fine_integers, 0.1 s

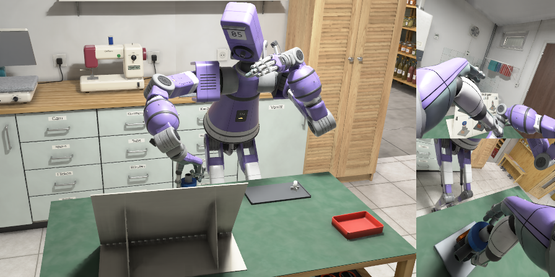R 509 -326 915, -1 -1 -100, -51 86 0, 74, tips 15 2 125, 24 91 125, 6 91 125, -10 40 66. L 424 -88 1287, 9 -91 -41, -89 10 -44, 96, tips 15 12 123, 21 -106 124, 4 -106 125, -13 -107 122. Base. Camera 1861 -552 1650, -90 20 -38, 20 98 2
50923,-32627,91502,8293,-30225,106,7400,1515,210,12461,2378,9134,12550,585,9085,12528,-1021,4043,6618,42417,-8784,128671,12620,-18953,13090,9600,1502,1196,12309,2111,-10564,12424,397,-10617,12530,-1256,-10692,12153,0,0,0

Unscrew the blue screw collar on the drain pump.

50915,-32587,91508,1386,-31391,33,6938,1515,510,12461,2378,8784,12550,585,8685,12528,-1021,4039,6549,42385,-8817,128685,12625,-18961,13092,9600,1501,1196,12309,2112,-10563,12425,397,-10616,12531,-1257,-10692,12153,1,-2,0
